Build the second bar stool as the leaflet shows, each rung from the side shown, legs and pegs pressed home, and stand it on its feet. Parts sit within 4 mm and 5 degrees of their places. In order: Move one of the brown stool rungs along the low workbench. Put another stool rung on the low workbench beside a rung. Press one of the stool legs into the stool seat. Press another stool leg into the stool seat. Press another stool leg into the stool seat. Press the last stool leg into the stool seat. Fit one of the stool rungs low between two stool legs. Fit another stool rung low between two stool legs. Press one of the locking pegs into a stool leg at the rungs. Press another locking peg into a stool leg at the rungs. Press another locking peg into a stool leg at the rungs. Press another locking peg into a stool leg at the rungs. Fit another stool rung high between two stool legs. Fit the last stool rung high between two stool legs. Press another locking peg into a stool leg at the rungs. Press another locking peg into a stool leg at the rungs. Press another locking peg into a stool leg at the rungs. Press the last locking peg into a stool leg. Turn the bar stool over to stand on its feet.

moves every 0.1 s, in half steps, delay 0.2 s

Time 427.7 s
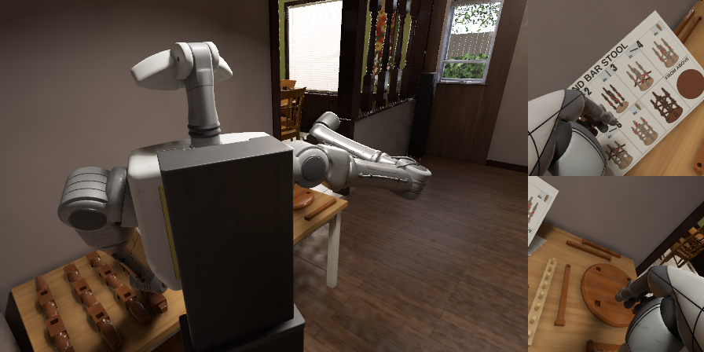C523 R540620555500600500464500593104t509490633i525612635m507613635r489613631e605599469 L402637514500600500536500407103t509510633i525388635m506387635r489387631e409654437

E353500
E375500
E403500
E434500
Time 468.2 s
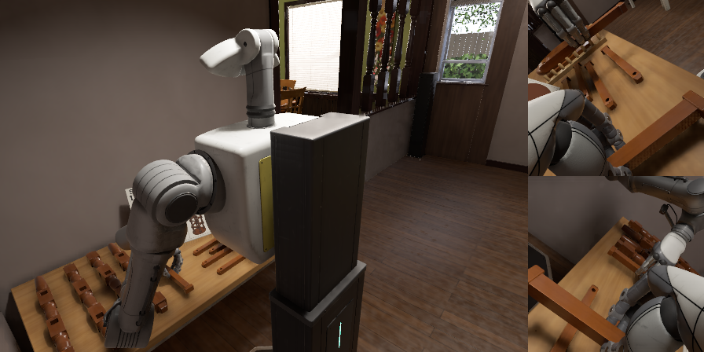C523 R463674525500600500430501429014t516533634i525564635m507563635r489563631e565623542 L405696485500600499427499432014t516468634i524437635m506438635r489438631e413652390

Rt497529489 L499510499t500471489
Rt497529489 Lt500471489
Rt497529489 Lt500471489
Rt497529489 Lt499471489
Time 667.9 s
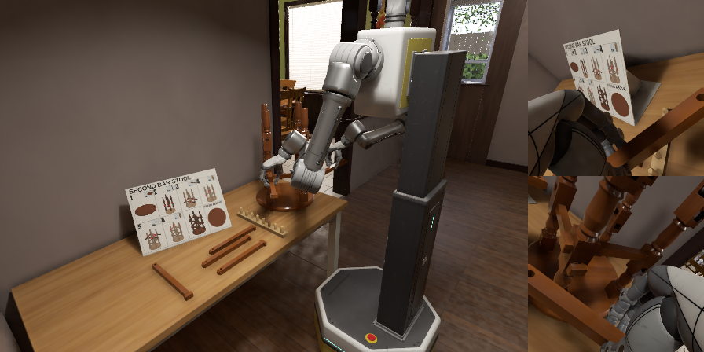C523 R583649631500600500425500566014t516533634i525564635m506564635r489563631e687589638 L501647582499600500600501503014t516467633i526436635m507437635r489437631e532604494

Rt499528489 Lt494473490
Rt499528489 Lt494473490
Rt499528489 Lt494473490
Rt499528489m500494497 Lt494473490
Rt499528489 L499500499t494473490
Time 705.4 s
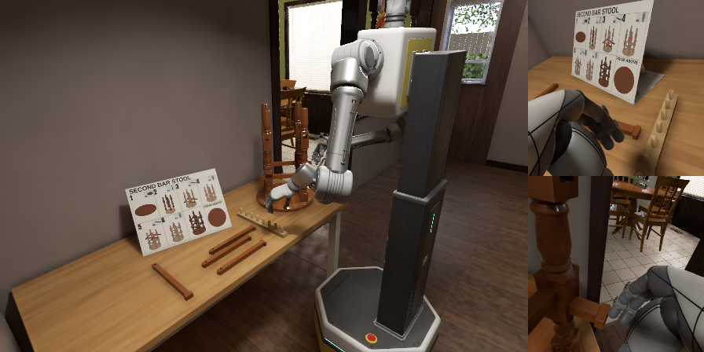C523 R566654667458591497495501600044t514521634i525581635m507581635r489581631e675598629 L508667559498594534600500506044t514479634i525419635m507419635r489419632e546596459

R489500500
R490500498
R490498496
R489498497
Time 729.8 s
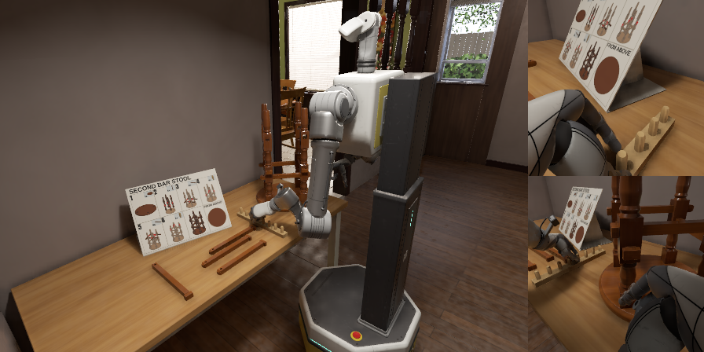C523 R583669619481582446405500532073t509490633i516610635m506547580r489543572e689586659 L482694583483582555597503525013t515470634i516429635m507453580r489457571e535640478

L501498502
L503496503
hold
hold
hold
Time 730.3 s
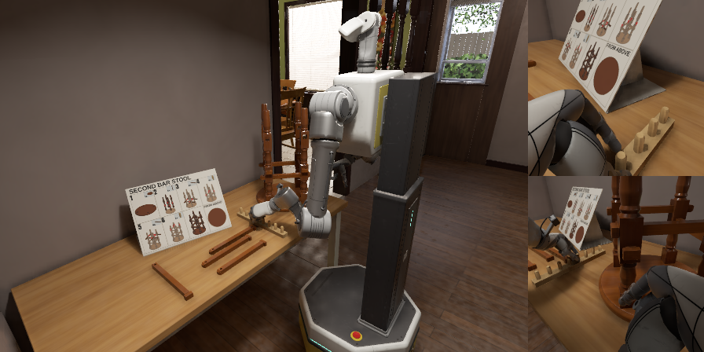C523 R583669619481582446405500532073t509490633i516610635m506547580r489543572e689586659 L483693583483582555597503525013t515470634i516429635m507453580r489457571e536640478

Lt501496500i500502500
Lt501495500i500504500
Lt501495500
Lt501495500i500504500
Lt501496500i501504500
Lt501496500
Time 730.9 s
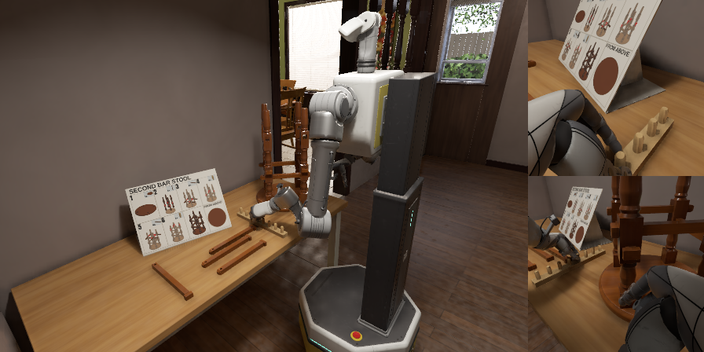C523 R583669619481582446405500532073t509490633i516610635m506547580r489543572e689586659 L483693583483582555597503525005t516465634i517433635m507453580r489457571e536640478

Lt501496500i501504500
Lt500496499i500503499
Lt501490497i501509497m500500497r500499497
Lt501484494i502515494r500500497
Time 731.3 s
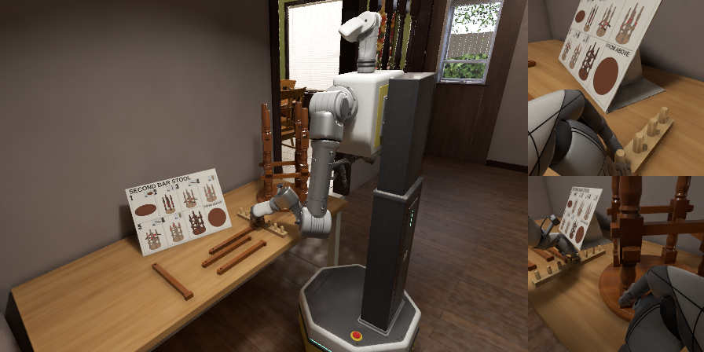C523 R583669619481582446405500532073t509490633i516610635m506547580r489543572e689586659 L483693583483582555597503525002t516462635i517435636m507453580r489457571e536640478

Lt501484494i502515494m500500496r500500497
Lt502483494i503516494m500500497r500500497
Lt502483494m500500497r500500497
Lt502483494m500500497r500500497
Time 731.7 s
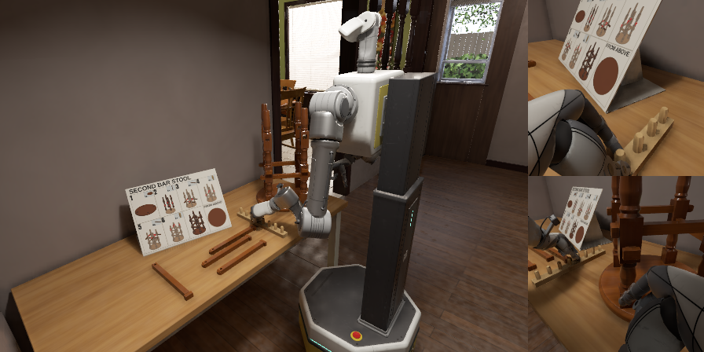C523 R583669619481582446405500532073t509490633i516610635m506547580r489543572e689586659 L483693583483582555597503525000t517461634i517437635m507453576r489456568e536640478

Lt501483494m500500497r500499497
Lt502483494m500500497r500499497
Lt502483494m500500497r500499497
L500496500t502483494m500500497r500499497
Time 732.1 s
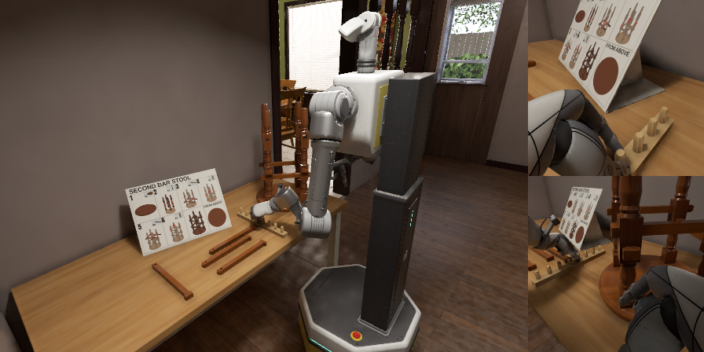C523 R583669619481582446405500532073t509490633i516610635m506547580r489543572e689586659 L483693583483582555597503525000t517461634i518437635m507453573r489456564e536640478

L499490498t502483494m500500497
L499486498t502483494m500499497r500499498
L499484498t502483494r500499499
L499482498500500500500t502483494
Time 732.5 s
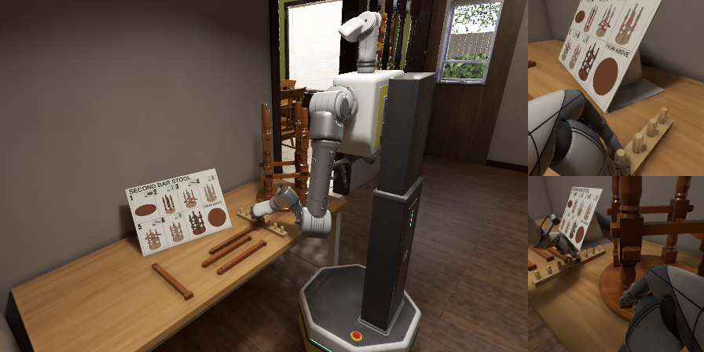C523 R583669619481582446405500532073t509490633i516610635m506547580r489543572e689586659 L482692583483582555597503525000t517461634i518437635m507452569r489454561e536640478

L500478497t502483494r500499500
L500474497t502483494
L500464497t502483494e491498495
L499460498t502483494i502515495
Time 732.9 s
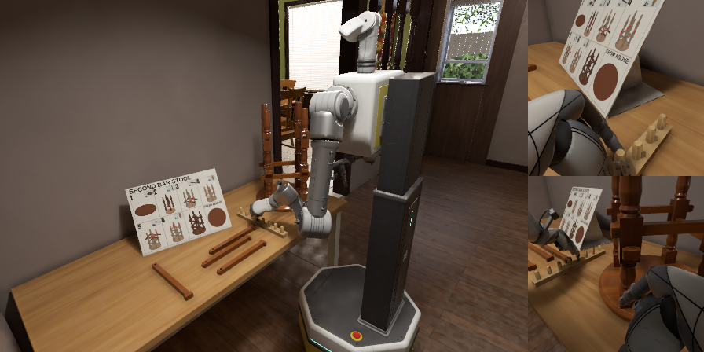C523 R583669619481582446405500532073t509490633i516610635m506547580r489543572e689586659 L482688583483582555597503525001t517461634i518437635m507452568r489453560e536640477

L500458500
L502470499
L502484499
hold
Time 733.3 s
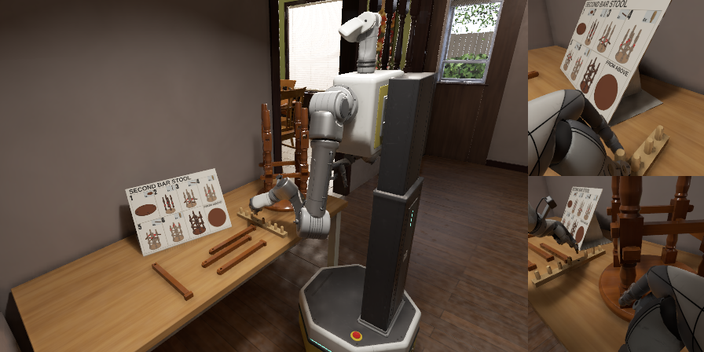C523 R583669619481582446405500532073t509490633i516610635m506547580r489543572e689587659 L482680584483582555597503525001t517461634i518436635m507452568r489453560e535640477

hold
hold
L501492502500506500500
L501486504500512500500
L501478507500520500500
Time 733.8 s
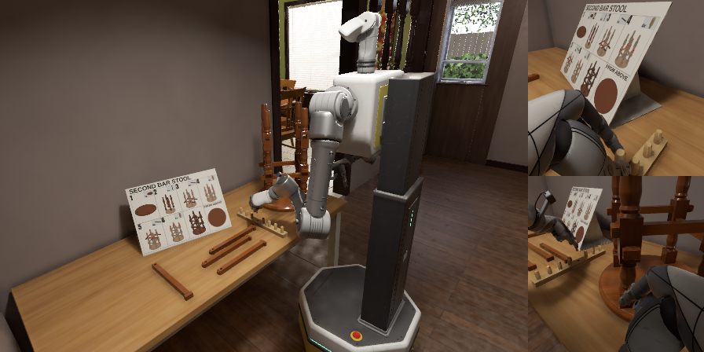C523 R583669619481582446405500532073t509490633i516610635m506547580r489543572e689587659 L482680584483582555597503525000t517461634i518436635m507452568r489453560e534640476

L499472508500526500500e450480476
L497464513502532499500
L500460516500536497500
L500458516500538497500
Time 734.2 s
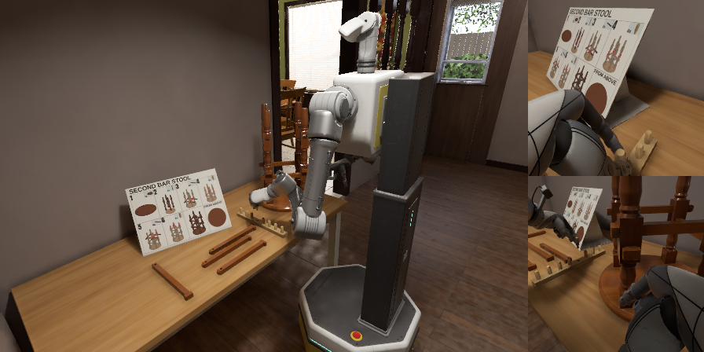C523 R583669619481582446405500532073t509490633i516610635m506547580r489543572e689586659 L483675586492582556599503510000t517461634i518436635m507452568r489453560e525636472

L500460513500538500500
L497460513500538500500
L499462514500538497500e416452486
L497462515500538497500e414448490
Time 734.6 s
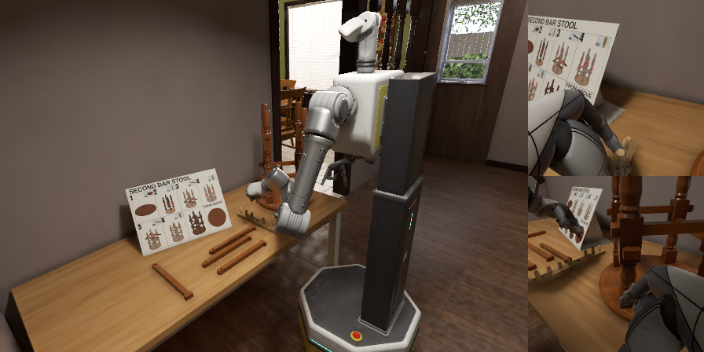C523 R583669619481582446405500532073t509490633i516610635m506547580r489543572e689587659 L483667589507582556599502483000t517461634i518436635m507452568r489453560e511629468

L498462517500538497500e415444494
L500462516499536498500e418440500
L499460518500536500500e417436505
L499462521502538499500e419434511
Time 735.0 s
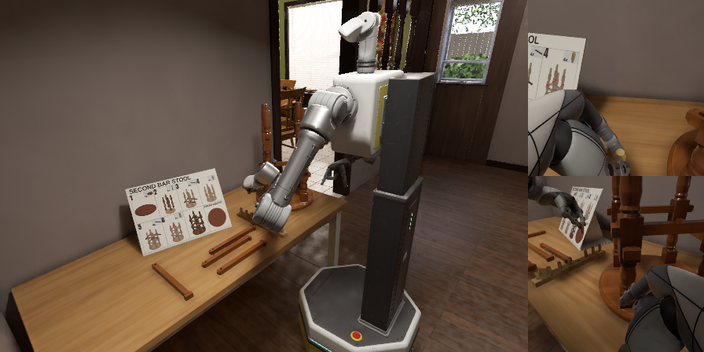C523 R583669619481582446405500532073t509490633i516610635m506547580r489543572e689586659 L484660593523582552591501458000t517461634i518436635m507452568r489453560e494619467

L497464525500538497500
L498468530500538497500
L499472534500538500500
L500474538501538502500
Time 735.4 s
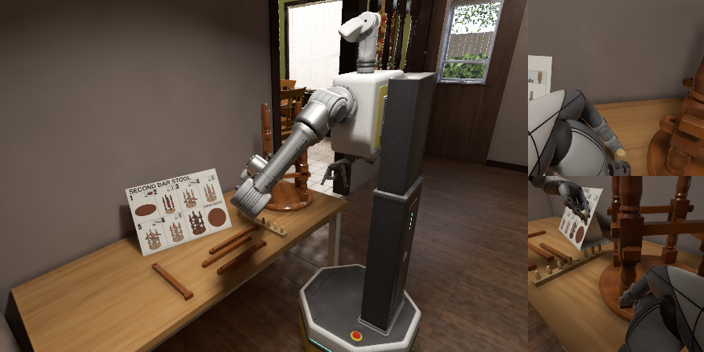C523 R583669619481582446405500532073t509490633i516610635m506547580r489543572e689587659 L484652598536582544577501436000t517461634i518436635m507452568r489453560e479605471

L499474540502538499500
L498478542502536499500
L499478547502536499500
L501484548501536502500
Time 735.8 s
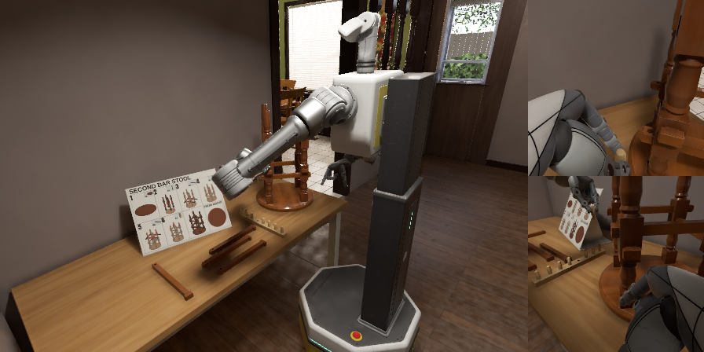C523 R583669619481582446405500532073t509490633i516610635m506547580r489543572e689587659 L485648605547582534557501418000t517460634i518436635m507452568r489453560e465592482

L501484548501538502500
L503484549501538502500
L502480547500536500500e454350637
L504484540500530500500e472338649
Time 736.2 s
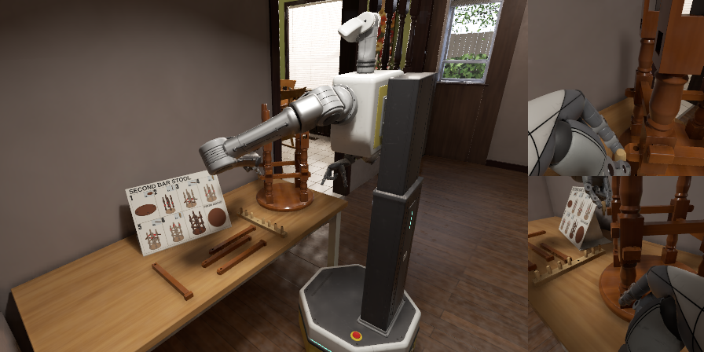C523 R583669619482582446405500532073t509490633i516610635m506547580r489543572e689587659 L486645616554582520530503405000t517460634i518436635m507452568r489453560e454574500

L506488533501522502500e496330670
L511498520500514503500e511388625
L516504507e506484536
L520510496498502501500e496542480
